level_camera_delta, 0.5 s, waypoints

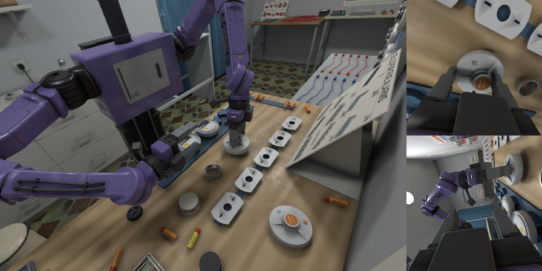R -69 323 405, 65 0 76, 0 100 0, 65. L 72 436 518, -5 99 -10, -45 -11 -88, 72. Base. Camera 485, -8 62 78, 99 13 0

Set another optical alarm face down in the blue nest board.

R500500500 L490460497493525505489 B500500500
